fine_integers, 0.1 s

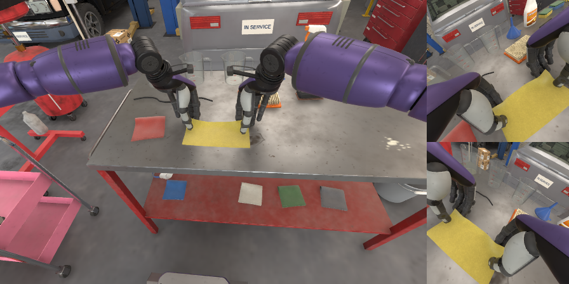R 797 -218 918, -29 14 -95, 95 13 -27, 34, tips 26 52 218, 37 112 220, 7 112 219, -22 113 213, -48 116 191. L 813 0 917, -29 -14 -95, -95 13 27, 34, tips 26 -52 217, 37 -112 219, 7 -112 219, -22 -113 213, -49 -116 191. Camera 177 -187 1506, 66 10 -75, 9 -99 -6
79661,-21848,91791,-18787,-21038,1289,3414,2613,5180,21764,3661,11187,21957,712,11243,21883,-2170,11251,21312,-4805,11618,19080,81279,3,91728,18816,-21031,-1294,3399,2638,-5194,21723,3669,-11200,21942,722,-11224,21908,-2161,-11279,21253,-4857,-11601,19127

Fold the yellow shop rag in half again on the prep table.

80165,-21843,91982,-18787,-21037,1289,3392,2607,5202,21763,3665,11175,21958,716,11186,21871,-2167,11261,21309,-4800,11627,19077,81745,-69,91912,18815,-21030,-1295,3424,2626,-5169,21726,3674,-11190,21902,725,-11235,21904,-2146,-11304,21305,-4855,-11609,19124
